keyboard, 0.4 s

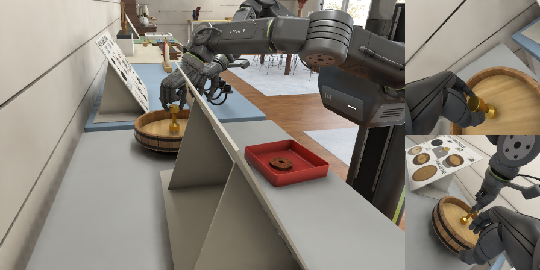R 7 258 869, -21 94 -27, -58 -34 -74, 40, tips 13 13 105, 18 65 105, 4 65 105, -10 65 102, -23 68 92. L -77 255 762, 0 100 0, 89 0 46, 18, tips 13 -18 105, 12 -60 106, 5 -37 62, -8 -33 56, -18 -32 50. Base. Camera 366, 0 41 91, 100 -1 0

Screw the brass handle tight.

L> x18 thumb 1 -15 -4 index 3 17 -6 middle 0 0 -2 ring 0 0 -3 little 0 0 -2
